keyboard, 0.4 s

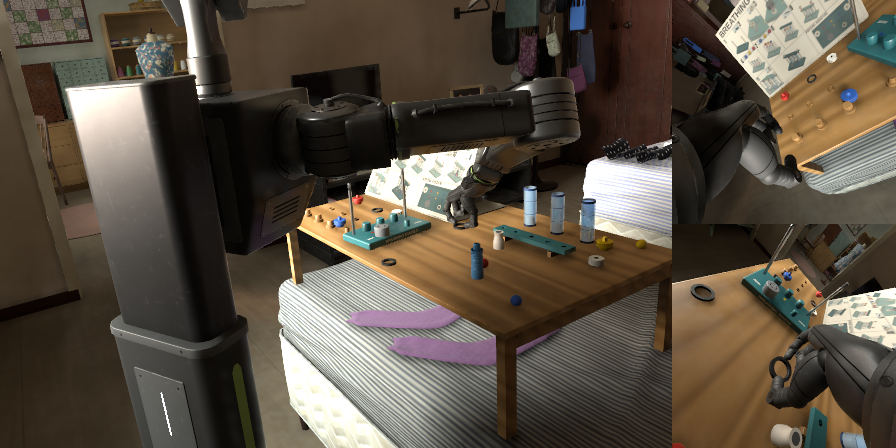R 236 423 1176, 0 100 0, -53 0 85, 17, tips 14 19 91, 14 59 92, 5 38 53, -9 35 48, -18 35 43. L -182 346 1481, 0 100 0, -79 0 -61, 21, tips 14 -16 91, 14 -63 92, 5 -36 62, -8 -34 55, -18 -33 50. Base. Camera 698, -3 31 95, 99 10 0

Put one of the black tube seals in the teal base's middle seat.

R> a67 r7 w67 q1 x15
